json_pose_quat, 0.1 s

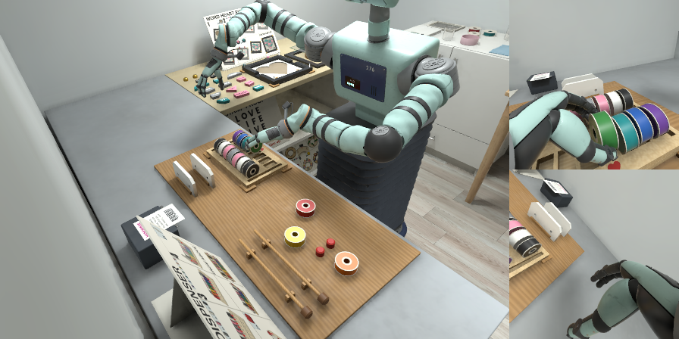R 492 -383 182, 0 0 -100, 100 0 0, 68, tips 13 -1 105, 20 80 105, 6 79 105. L 491 -127 69, 11 -65 -75, -99 0 -14, 50, tips 13 -7 105, 20 -70 105, 5 -70 106. Base. Camera 1026 654 704, -44 -65 -62, -80 59 -6
{"right": {"position": [0.492, -0.383, 0.182], "rotation": [0.000, -0.707, -0.707, 0.000], "gripper": 0.068, "thumb": [0.013, -0.001, 0.105], "index": [0.020, 0.080, 0.105], "middle": [0.006, 0.079, 0.105]}, "left": {"position": [0.491, -0.127, 0.069], "rotation": [0.199, 0.645, -0.678, 0.291], "gripper": 0.050, "thumb": [0.013, -0.007, 0.105], "index": [0.020, -0.070, 0.105], "middle": [0.005, -0.070, 0.106]}, "base": [0.000, 0.000, 0.000]}

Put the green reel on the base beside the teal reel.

{"right": {"middle": [0.006, 0.080, 0.105]}, "left": {"position": [0.491, -0.130, 0.067], "rotation": [0.201, 0.644, -0.678, 0.293], "gripper": 0.035, "thumb": [0.013, -0.020, 0.104], "index": [0.020, -0.064, 0.105], "middle": [0.005, -0.061, 0.104]}}
